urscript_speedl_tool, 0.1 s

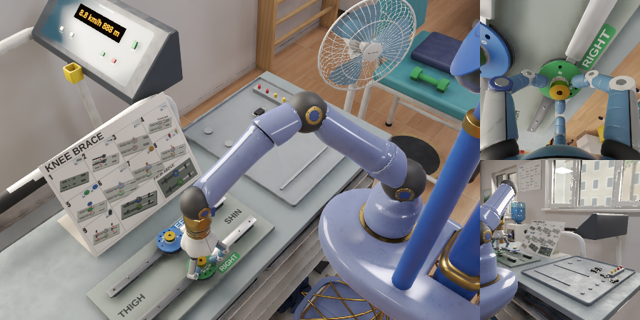R -91 1082 665, 0 100 0, 68 0 -73, 40, tips 0 -28 133, 25 14 132, -24 14 132. Base. Camera 1138, 1 72 69, 100 -1 0

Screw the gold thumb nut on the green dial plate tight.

speedl(in_tool([0.004, 0.001, 0.002, 0.00, 0.00, -0.06]), a=5)
rq_move(184)
set_thumb([0.000, 0.000, 0.000])
set_index([0.000, 0.000, 0.000])
set_middle([0.000, 0.000, 0.000])
set_base([0.000, 0.000, 0.00])
